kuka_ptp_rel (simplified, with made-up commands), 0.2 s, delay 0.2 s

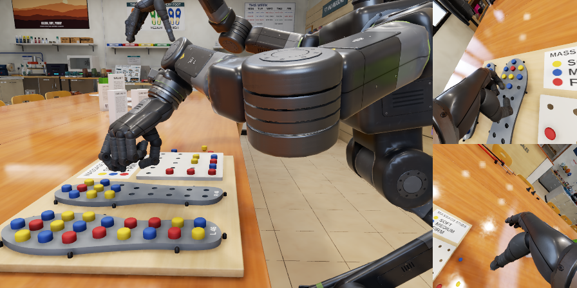R joints 112 27 -64 86 -113 102 -129, 582 -117 323, 0 0 -100, 100 0 0, 96, tips 15 -12 123, 21 106 124, 4 106 125, -13 107 122, -28 104 102. L joints 80 46 -72 113 41 -105 95, 529 238 52, 0 0 -100, -78 -63 0, 11, tips 17 -28 106, 18 -66 108, 7 -43 74, -10 -41 65, -21 -39 59. Torso joints 181. Camera 346 770 230, 6 -97 -22, -100 -6 1

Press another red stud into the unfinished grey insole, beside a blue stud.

R: PTP_REL {A1 -0.13, A2 0.02, A3 -0.05, A4 0.05, A5 -0.04, A6 -0.07, A7 0.03}
L: PTP_REL {A1 2.79, A2 -2.77, A3 -4.62, A4 1.82, A5 1.65, A6 -0.46, A7 4.46}
